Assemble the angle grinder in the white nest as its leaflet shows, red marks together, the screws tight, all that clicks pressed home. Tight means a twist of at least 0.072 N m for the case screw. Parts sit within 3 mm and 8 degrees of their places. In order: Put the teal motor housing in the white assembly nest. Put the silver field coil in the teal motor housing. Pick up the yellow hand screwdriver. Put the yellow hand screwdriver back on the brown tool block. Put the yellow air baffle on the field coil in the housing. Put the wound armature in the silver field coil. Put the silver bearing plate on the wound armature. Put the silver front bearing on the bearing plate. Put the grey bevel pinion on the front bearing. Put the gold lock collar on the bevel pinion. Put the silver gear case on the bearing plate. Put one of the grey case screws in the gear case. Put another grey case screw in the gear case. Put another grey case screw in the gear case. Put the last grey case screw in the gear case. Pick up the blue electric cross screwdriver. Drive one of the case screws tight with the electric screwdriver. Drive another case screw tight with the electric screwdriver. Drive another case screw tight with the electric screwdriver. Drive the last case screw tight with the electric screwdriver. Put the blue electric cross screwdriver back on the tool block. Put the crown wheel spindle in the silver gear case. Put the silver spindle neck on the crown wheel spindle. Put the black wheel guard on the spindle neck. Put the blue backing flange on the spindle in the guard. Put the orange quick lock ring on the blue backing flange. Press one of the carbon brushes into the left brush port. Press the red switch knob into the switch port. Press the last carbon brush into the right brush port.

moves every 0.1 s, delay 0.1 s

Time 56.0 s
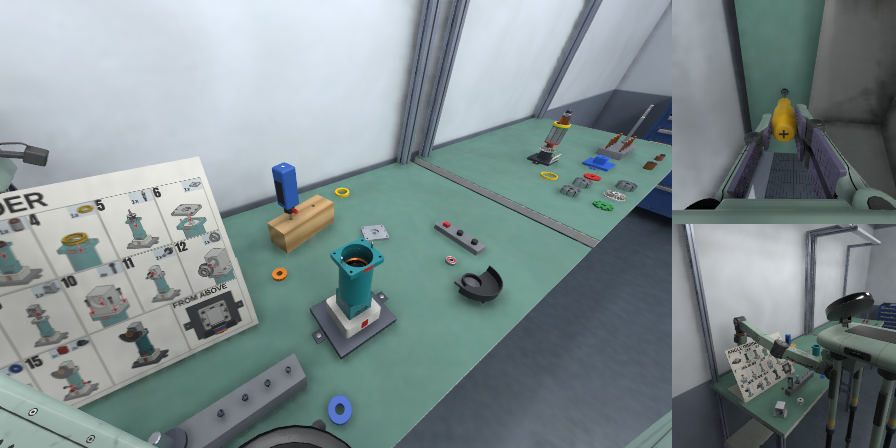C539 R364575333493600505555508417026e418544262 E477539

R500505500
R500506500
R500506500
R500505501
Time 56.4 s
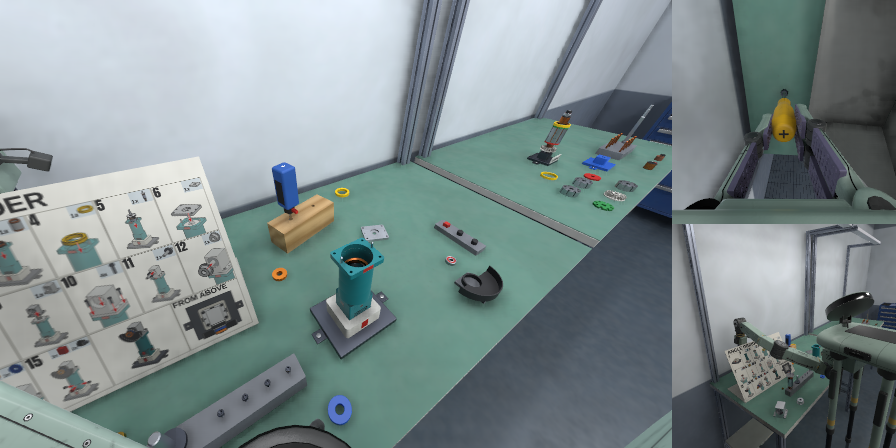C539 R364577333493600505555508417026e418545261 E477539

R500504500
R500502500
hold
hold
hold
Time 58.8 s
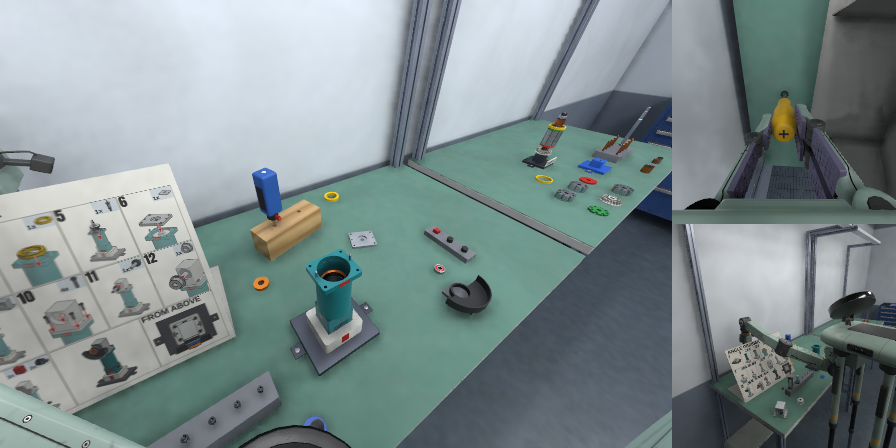C539 R364578334493600505555508417026e417545261 E477539

B507467500
B508465500
B509462500
B509461500
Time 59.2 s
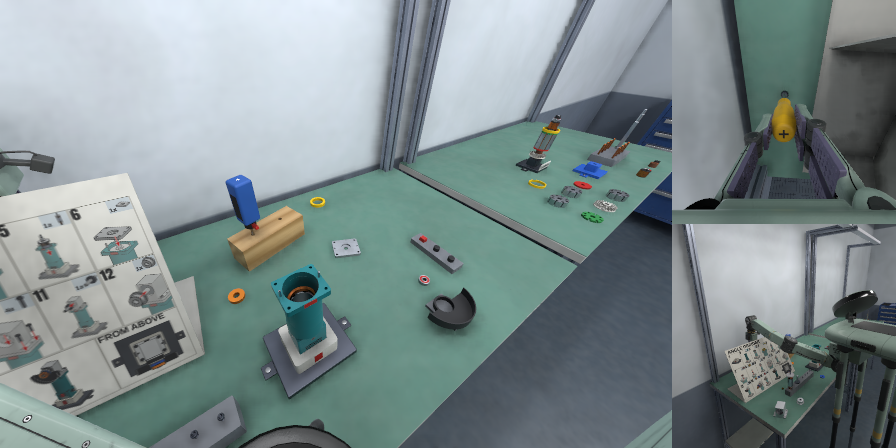C539 R363578333493600505555508417026e417545261 E477539

B509459499
B510458500
B510457500
B510456500
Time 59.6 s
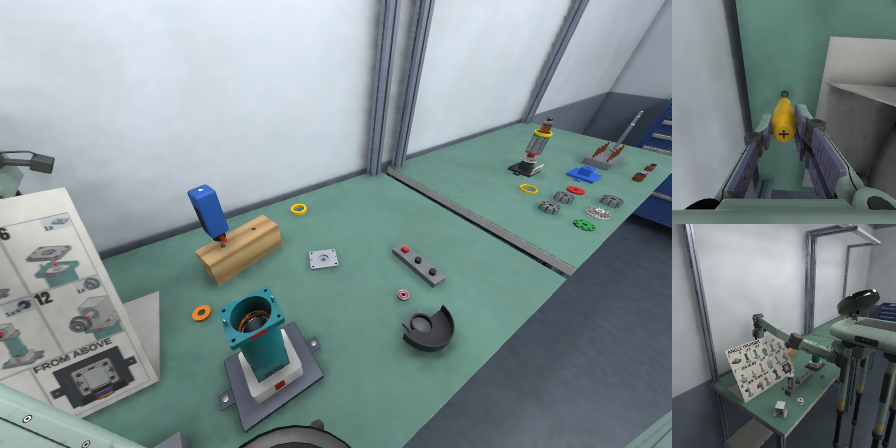C539 R364578334493600505555508417026e415545259 E477539

B510456500
B510456500
B510456500
B510456499
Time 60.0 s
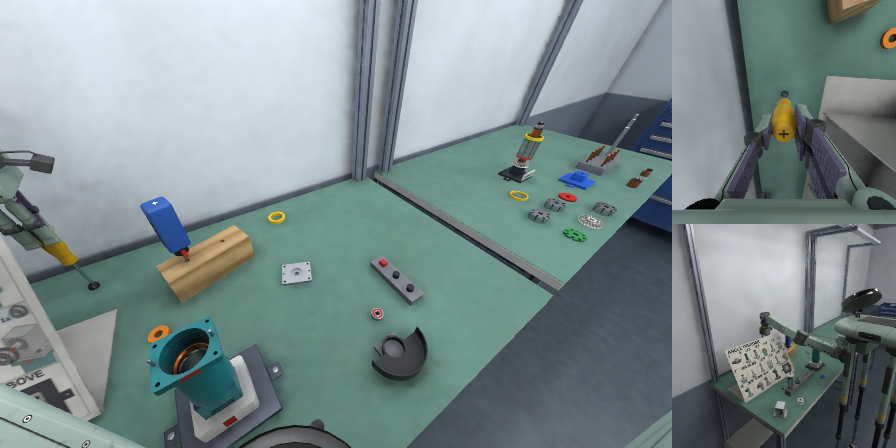C539 R364578334493600505555508417026e415545259 E477539

B510457499
B510458500
B509459500
B509461500
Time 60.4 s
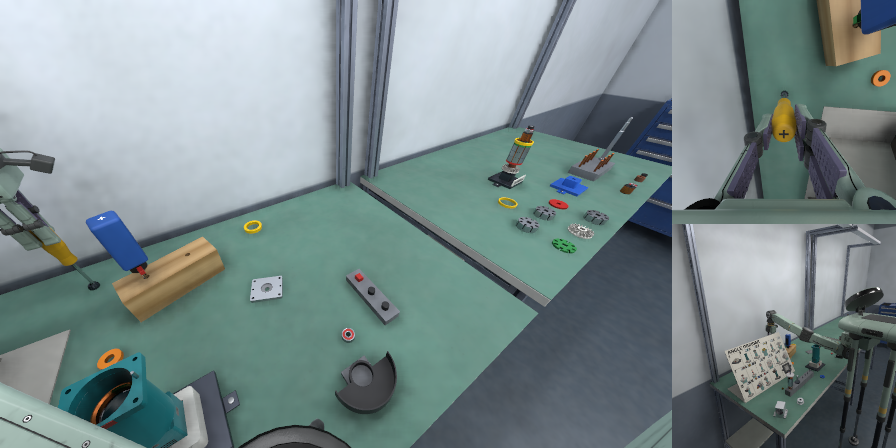C539 R364578334493600505555508417026e416545259 E477539

B508464500
B508466500
B507468500
B507471500
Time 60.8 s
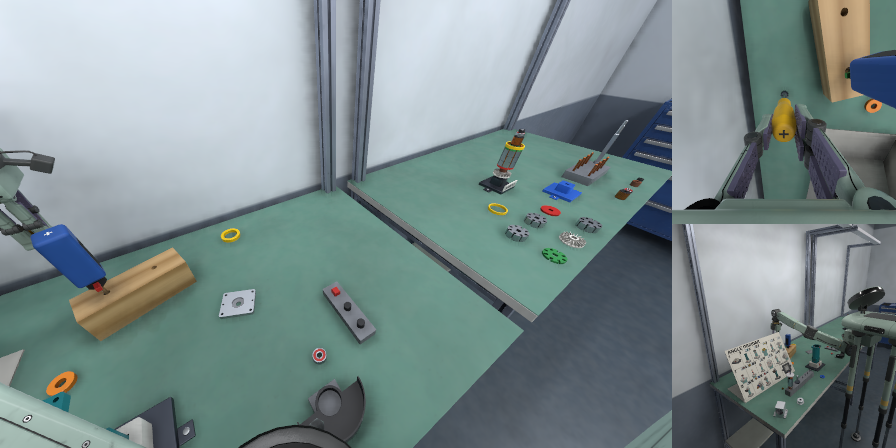C539 R364578334493600505555508417026e416545260 E477539

B506474500
B505477500
B505480500
B504484500
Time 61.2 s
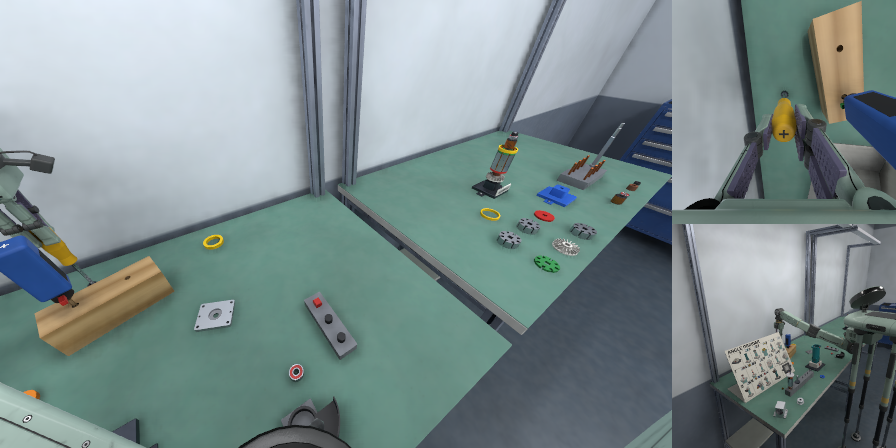C539 R363578333493600505555508417026e416545260 E477539

B503487500
B502491500
B501494500
hold
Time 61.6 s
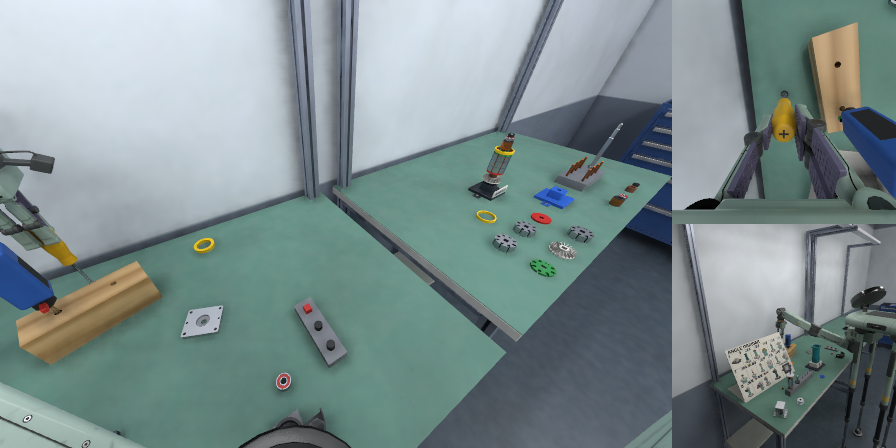C539 R363578334493600505555508417026e417545261 E477539

hold
hold
hold
hold
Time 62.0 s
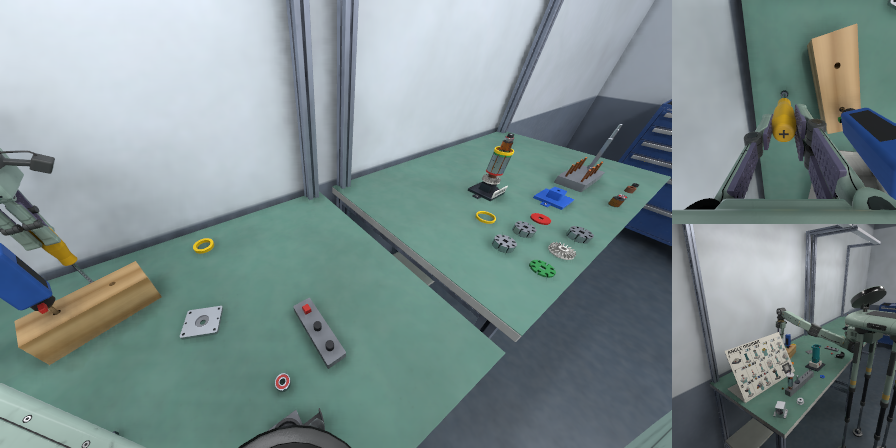C539 R364578334493600505555508417026e417545261 E477539

R501500501
R508500504
R516500509
R523499513
R527499515
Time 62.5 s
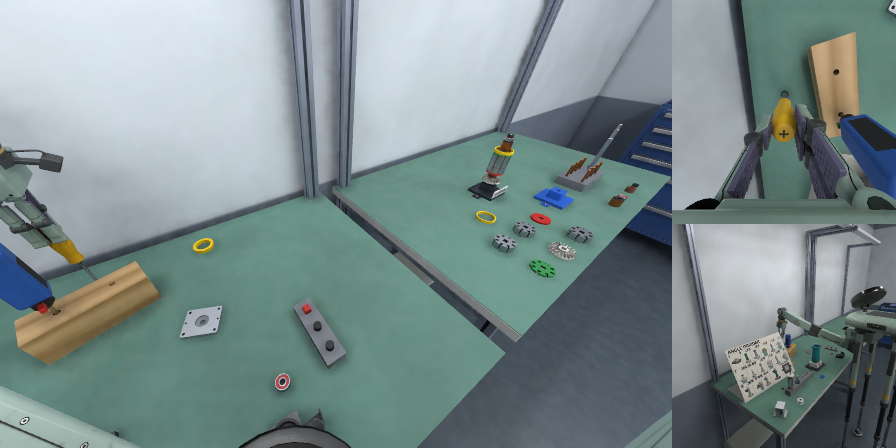C539 R367578336493600505555508417026e417545260 E477539

R529500516
R529500516499500499500
R529499516
R529499516
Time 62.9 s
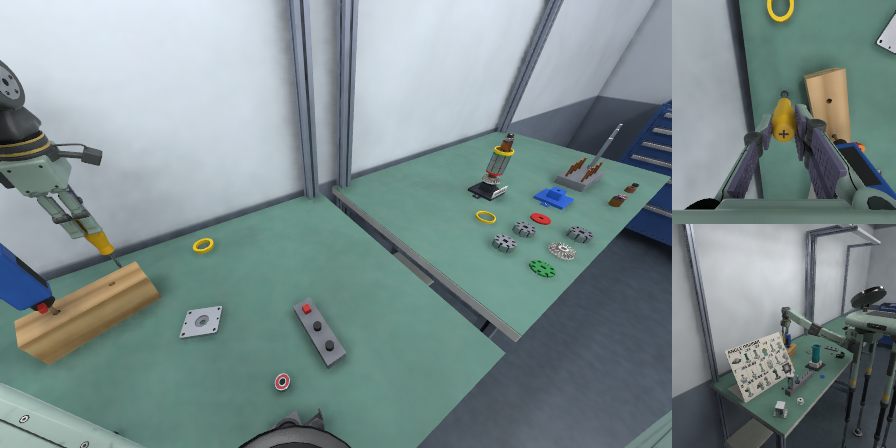C539 R379578343493600504555507417026e418543261 E477539

R529500516
R529500516
R528500516
R527499515
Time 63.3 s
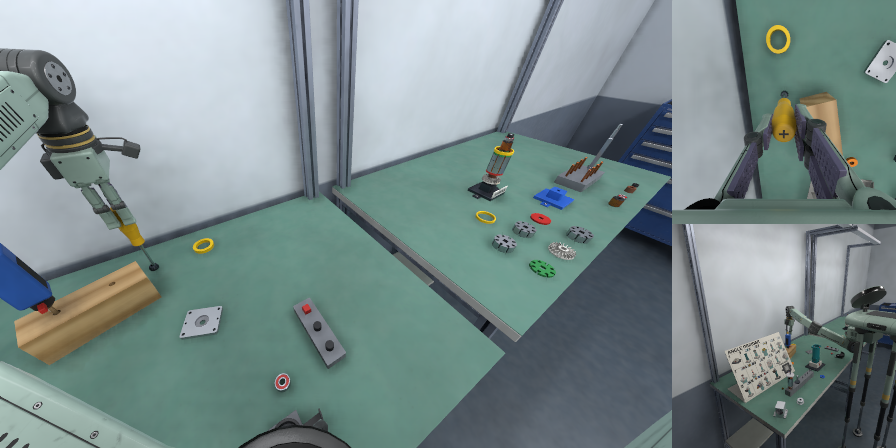C539 R393578351493600504555507417026e420542265 E477539

R523500513500500499500
R517500509
R509499505
R503497501500500500500
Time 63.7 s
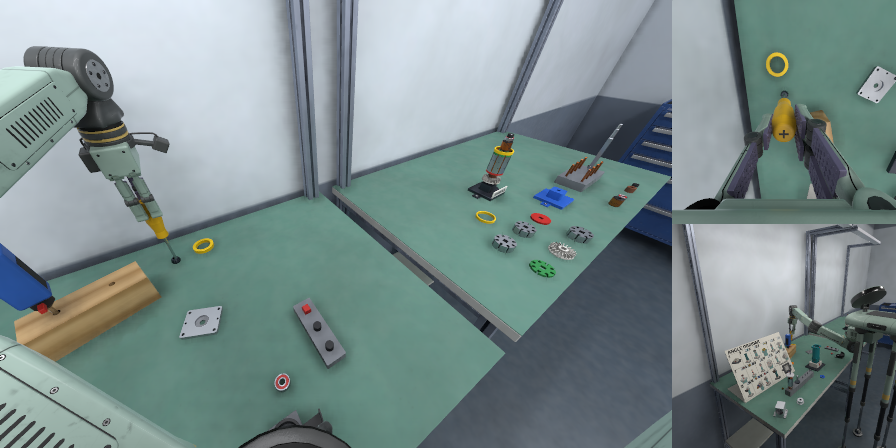C539 R402578356494600503555506417026e421541268 E477539

R500494499
R499490498
R498486496501498499500
R496483492502495497500
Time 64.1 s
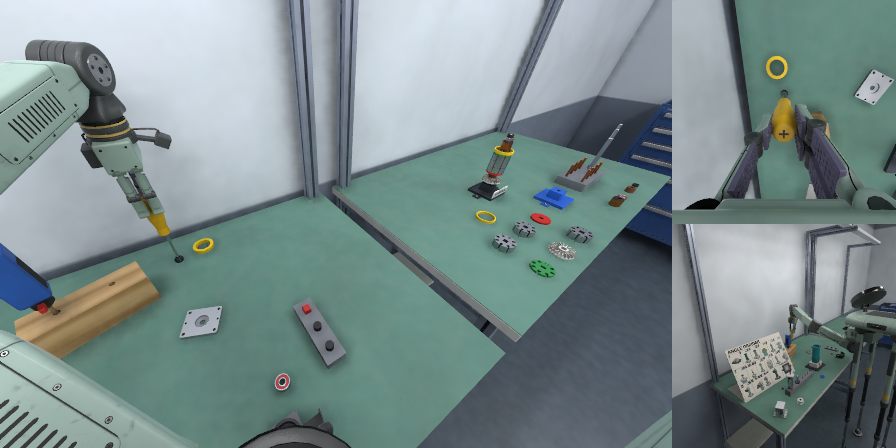C539 R402574355494600504556506417026e422540268 E477539

R493478485503492493500
R490473478503490489500
R485470469500490489500
R483470463497491492500
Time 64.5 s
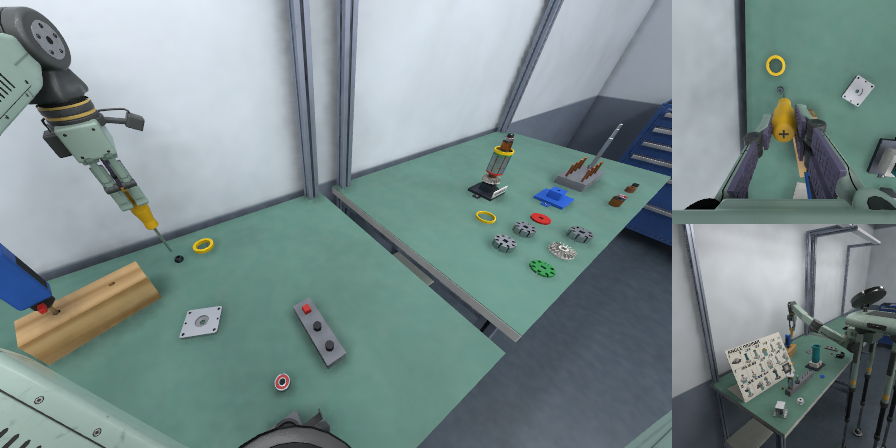C539 R399566349503600507565504424026e422538265 E477539

R482479459494491501500
R483492460493491509500
R485501466495494509500
R488504473497497505500
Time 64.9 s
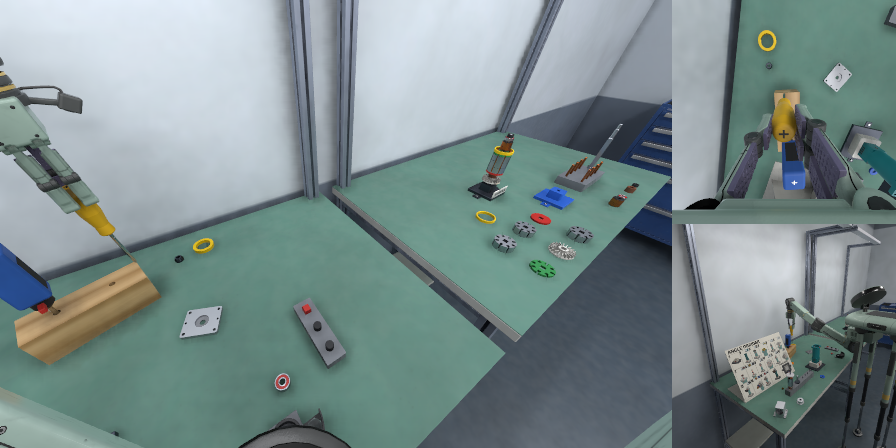C539 R392557332503600502575499434026e423534256 E477539

R493503486
R498501496
hold
hold
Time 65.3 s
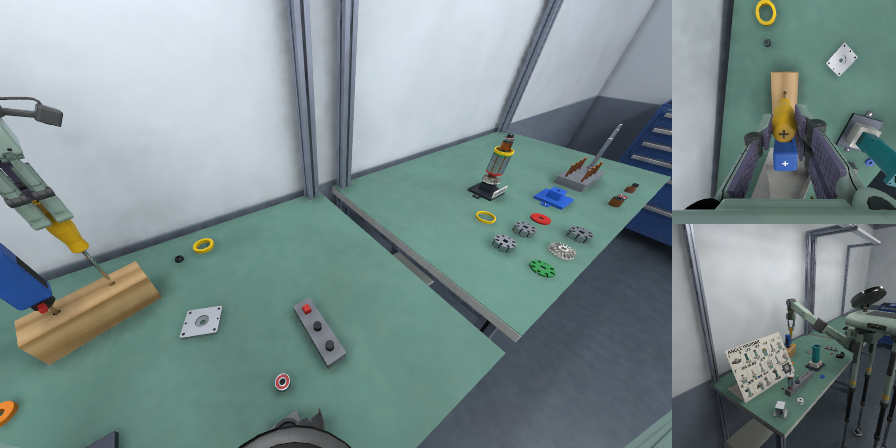C539 R389558325499600499577500436026e423533250 E477539

R500501499500500501500
R500503499
R500509499
R500516500
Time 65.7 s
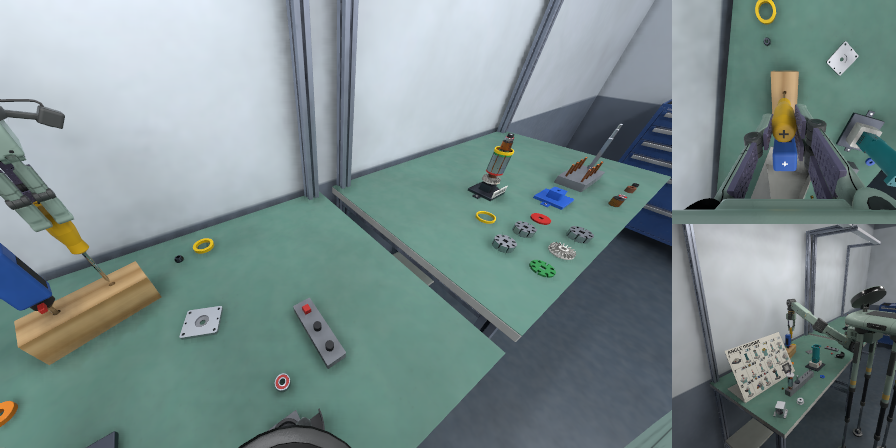C539 R389559325498600499577501436026e423533249 E477539

R499520500
R500522500
R500523500
R500523500
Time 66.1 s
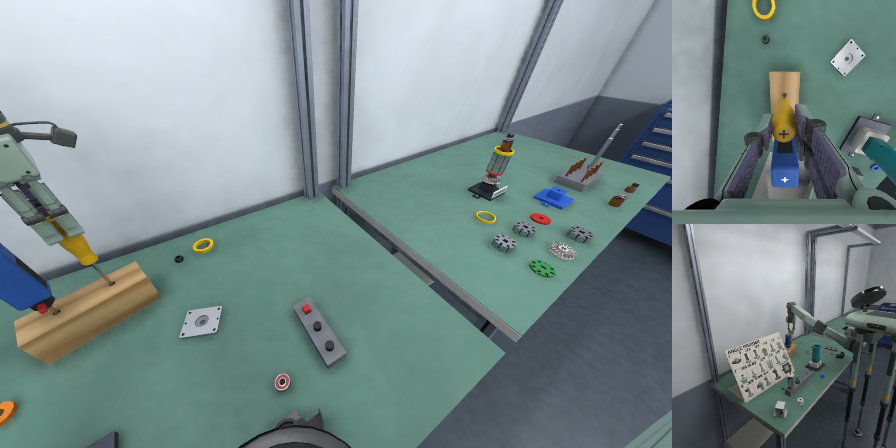C539 R389567325498600499577501436026e420536246 E477539

R500520500
R500516500
R500509500
hold
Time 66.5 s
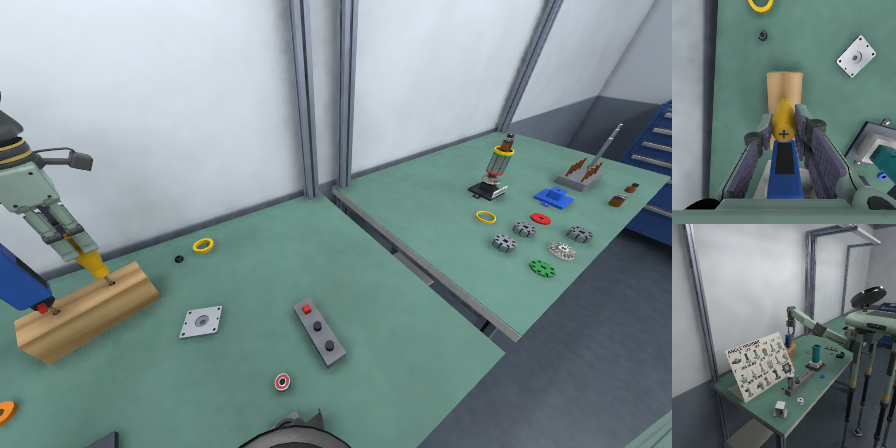C539 R389576325498600499577501436026e418540243 E477539

hold
R500500500500500500540
R500500500500500500540
R500499500500500500540
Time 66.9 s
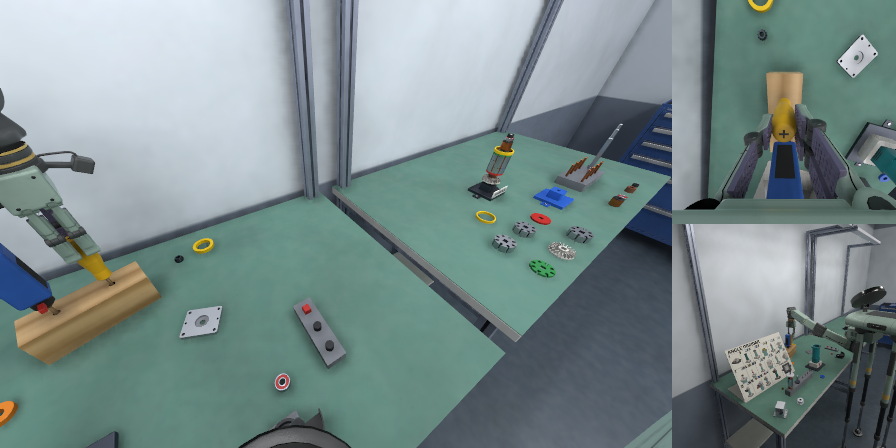C539 R389577325498600499577501436028e418540243 E477539

R500499500500500500539
hold
hold
hold
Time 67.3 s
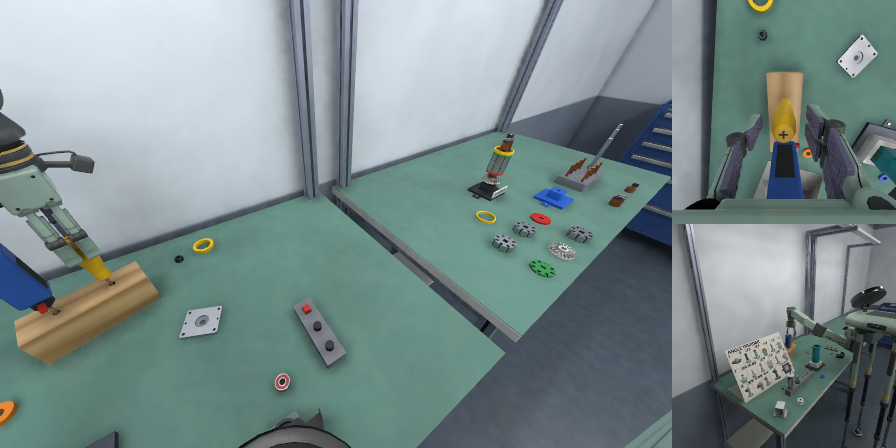C539 R389576325498600499577501436065e418540243 E477539

hold
hold
hold
R500498500
R500489500
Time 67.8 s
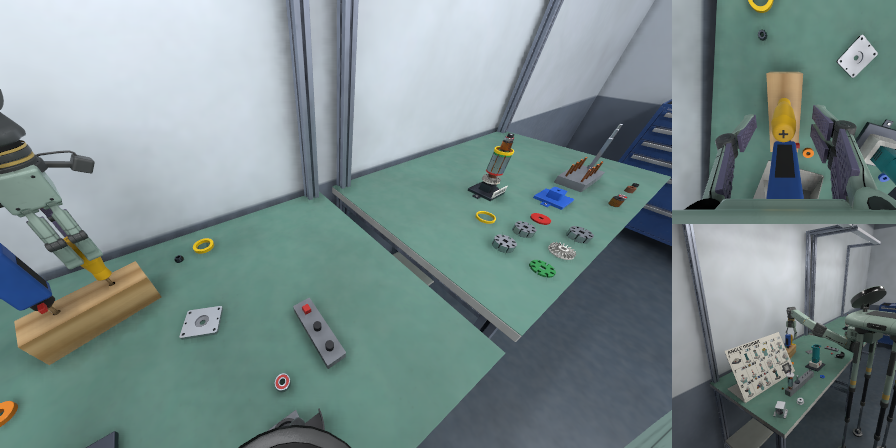C539 R389576325498600499577501436070e418540243 E477539

R500479500
R500475500
R501478502
R507492508501499499500
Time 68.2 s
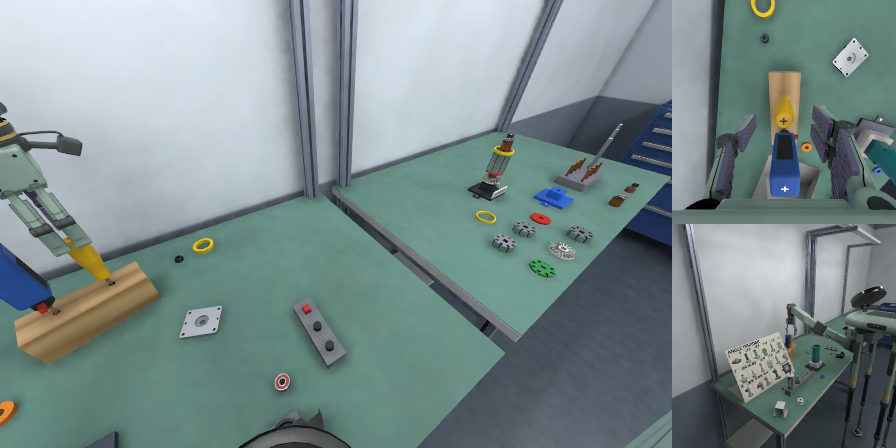C539 R389568325498600499577501436070e420537245 E477539

R513508516501498498500
R514515520501497498500
R515516522501497499500
R518519526500497499500
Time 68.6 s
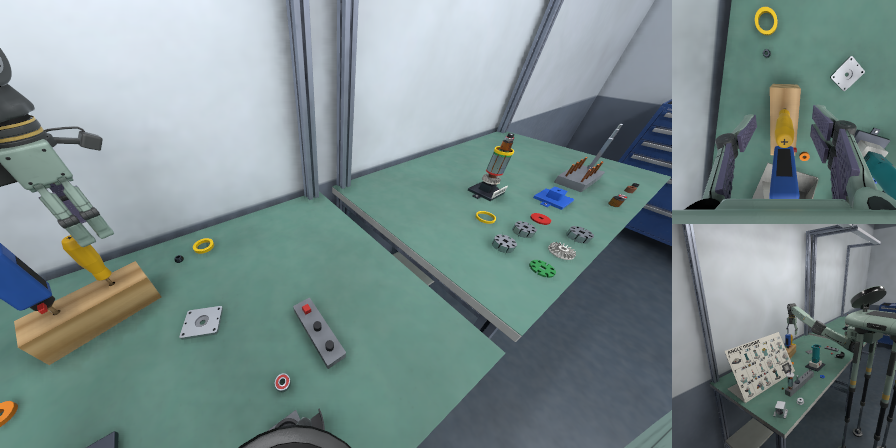C539 R394570332500600501579500439070e420538249 E477539

R520524533500497499500
R520528539500497500500
R521532544499497502500
R519534545499498503500
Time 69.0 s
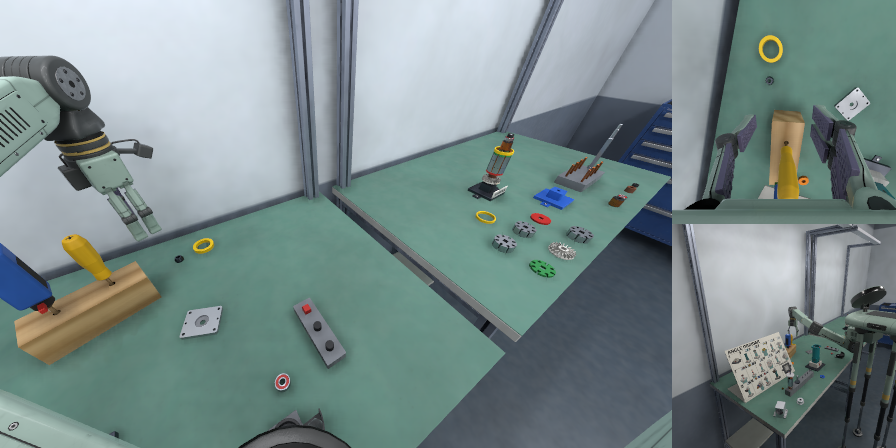C539 R402581347501600500582499442070e419541259 E477539

R516537545499500503500
R512538538
R510537531501502501500
R508532521502502499500
